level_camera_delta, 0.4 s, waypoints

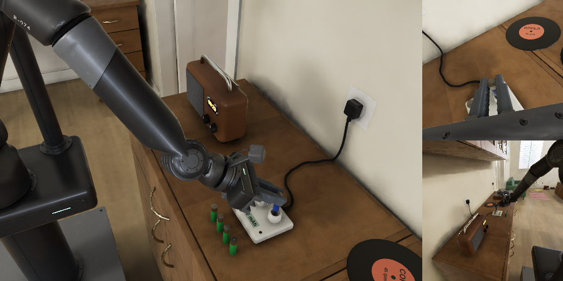R 145 524 449, 84 54 8, 10 0 -100, 13. Camera 620, 1 64 77, 100 -1 0

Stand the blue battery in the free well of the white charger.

R501509500500500500487
